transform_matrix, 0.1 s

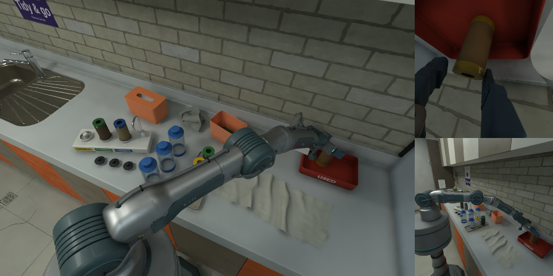R 885 -404 115, 69 -33 -65, 43 90 0, 66. Base. Camera 49 -263 901, 56 33 -76, 53 -85 1
matrix: -0.583 0.430 0.689 0.885 0.277 0.903 -0.329 -0.404 -0.764 -0.001 -0.646 0.115; gripper: 0.066
base: 0.000 0.000 0.000

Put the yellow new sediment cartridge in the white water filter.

matrix: -0.586 0.430 0.686 0.884 0.281 0.903 -0.326 -0.403 -0.760 0.001 -0.650 0.148
